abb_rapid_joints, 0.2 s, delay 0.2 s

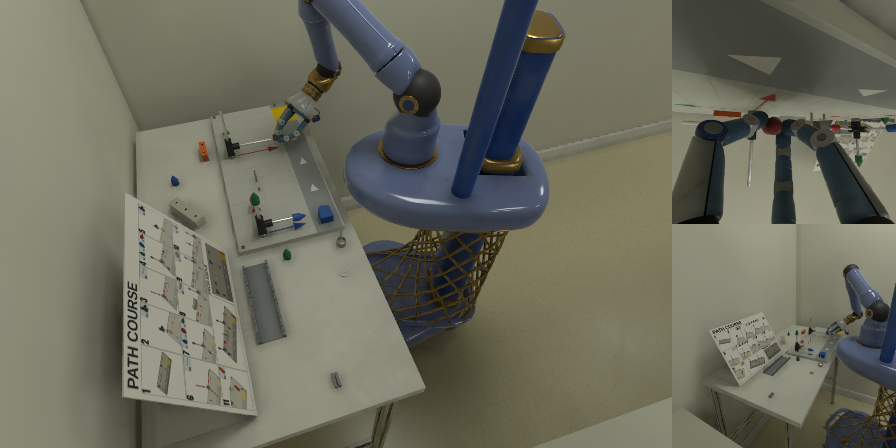R joints 25 49 -28 125 88 75 129, 432 -132 62, 58 57 -58, -41 82 39, 9, tips 0 -29 146, 4 2 147, -4 1 147. Torso joints 563. Base. Camera 207 883 868, 4 -64 -77, -100 -4 -1
MoveAbsJ [25.3,48.8,-28.2,125.4,88.3,75.4,128.6], vmax, fine, tool0;
g_MoveTo 9.4;
Set_thumb [0.0,-28.9,146.4];
Set_index [4.4,1.8,147.3];
Set_middle [-4.3,1.5,146.8];
Set_torso [563.0];
Set_base [0.0,0.0,0.0];

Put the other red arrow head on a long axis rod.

MoveAbsJ [25.3,49.7,-27.6,124.9,89.1,75.1,128.2], vmax, fine, tool0;
g_MoveTo 10.0;
Set_thumb [0.0,-21.4,144.0];
Set_index [-7.8,-4.4,139.7];
Set_middle [7.6,-3.8,139.6];
Set_base [-0.1,0.0,0.0];
